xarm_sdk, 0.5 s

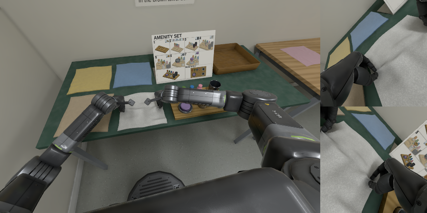R 507 -105 19, 0 0 -100, 99 16 0, 0, tips 15 36 123, 17 53 124, 7 45 63, -10 43 56, -22 42 51. L 515 106 22, 0 0 -100, -99 15 0, 0, tips 16 -42 122, 16 -59 124, 7 -44 63, -9 -41 57, -22 -41 51. Base. Head -12 52. Camera 74 -16 595, 59 -13 -80, -21 -98 0
right.set_servo_cartesian([506.5, -104.9, 19.4, -179.9, -0.1, 99.1])
right.set_gripper_position(0)
right.move_thumb(15.4, 35.6, 123.4)
right.move_index(16.6, 52.7, 123.9)
right.move_middle(6.7, 44.8, 62.8)
right.move_ring(-10.2, 43.1, 56.1)
right.move_little(-22.0, 41.9, 51.0)
left.set_servo_cartesian([514.8, 105.9, 21.5, -180.0, -0.1, -98.9])
left.set_gripper_position(0)
left.move_thumb(16.1, -42.3, 122.4)
left.move_index(16.4, -58.9, 124.4)
left.move_middle(6.6, -44.5, 63.3)
left.move_ring(-9.4, -40.8, 56.9)
left.move_little(-21.6, -41.4, 51.2)
base.move(0.0, 0.0, 0.0)
head.move(-12.0, 52.1)

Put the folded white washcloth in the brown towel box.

right.set_servo_cartesian([506.7, -106.0, 52.6, -179.9, -0.1, 99.1])
right.move_thumb(16.4, 50.3, 118.2)
right.move_index(18.5, 41.2, 119.2)
right.move_middle(6.6, 44.6, 63.3)
right.move_ring(-10.7, 42.7, 55.8)
right.move_little(-21.4, 41.1, 51.3)
left.set_servo_cartesian([513.3, 107.5, 54.8, -179.9, -0.1, -98.8])
left.move_thumb(17.2, -53.5, 117.9)
left.move_index(18.3, -46.1, 119.6)
left.move_middle(6.6, -44.9, 62.7)
left.move_ring(-10.6, -43.0, 55.7)
left.move_little(-21.4, -41.7, 50.5)
base.move(0.0, 0.1, 0.0)
